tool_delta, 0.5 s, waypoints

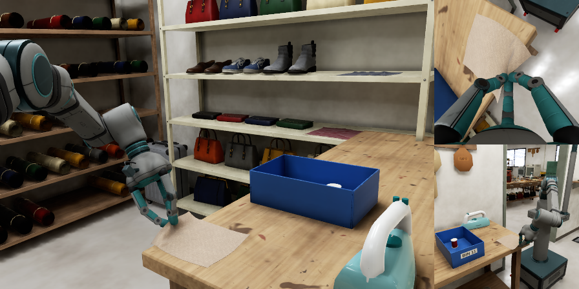R -133 404 861, 42 84 -34, -65 54 53, 0, tips 0 -5 180, 10 8 180, -7 10 182. Camera 434, -1 24 97, 100 4 0

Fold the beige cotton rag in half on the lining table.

R500491505457500500503t500516491i482487487m518484486
